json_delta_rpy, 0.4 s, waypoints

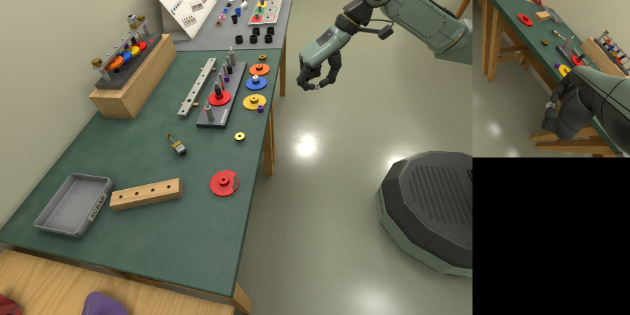R 683 35 845, 0 0 -100, 94 34 0, 4, tips 23 39 129, 24 70 131, 8 53 78, -13 51 69. Base. Camera 735 661 1310, 23 -58 -78, -97 -19 -15

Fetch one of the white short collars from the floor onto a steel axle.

{"arm": {"position": {"x": 0.0, "y": -0.3, "z": 101.8}, "rotation": {"roll": 0.0, "pitch": 0.1, "yaw": 0.0}, "grip": 0.00, "thumb": {"thumb_x": -0.4, "thumb_y": 3.0, "thumb_z": -1.4}, "index": {"index_x": 0.4, "index_y": -4.0, "index_z": -1.9}, "middle": {"middle_x": 0.0, "middle_y": -0.5, "middle_z": 0.7}, "ring": {"ring_x": 0.0, "ring_y": 0.1, "ring_z": 0.0}}, "base": {"forward": -0.1, "left": 0.0, "turn_left": 0.0}}
